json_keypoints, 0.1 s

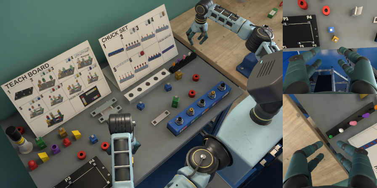R 602 -361 114, 0 1 -100, 54 84 1, 32, tips 18 -24 131, 19 24 131, -19 24 131, -19 -24 131. L 308 356 192, -1 0 -100, -6 -100 0, 44, tips 19 30 131, 19 -30 131, -19 -29 131, -19 30 131. Base. Camera -25 553 1119, 44 -37 -82, -64 -77 0
{"right": {"points": [602.2, -362.0, 234.2, 588.0, -383.1, 114.1, 616.2, -339.3, 114.4], "thumb": [18.1, -24.1, 130.9], "index": [18.6, 24.2, 131.1], "middle": [-18.6, 24.1, 130.9], "ring": [-18.6, -23.8, 130.8]}, "left": {"points": [308.8, 355.8, 312.0, 306.3, 324.3, 191.9, 310.1, 388.2, 192.1], "thumb": [18.6, 29.9, 130.7], "index": [18.6, -30.3, 131.0], "middle": [-18.6, -29.3, 130.7], "ring": [-18.6, 29.6, 130.8]}, "base": [0.0, 0.0, 0.000]}

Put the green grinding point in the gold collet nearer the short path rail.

{"right": {"points": [601.9, -358.2, 235.8, 587.7, -379.8, 115.7, 616.0, -335.7, 115.9], "thumb": [18.1, -24.0, 131.0], "index": [18.6, 24.5, 131.1], "middle": [-18.6, 24.2, 130.9], "ring": [-18.6, -23.5, 130.6]}, "left": {"points": [308.5, 360.0, 310.8, 306.0, 328.0, 190.9, 309.8, 391.9, 190.8], "thumb": [18.6, 30.8, 130.6], "index": [18.6, -30.6, 130.9], "middle": [-18.6, -29.6, 130.8], "ring": [-18.6, 29.4, 131.0]}, "base": [-0.1, -2.3, 0.000]}
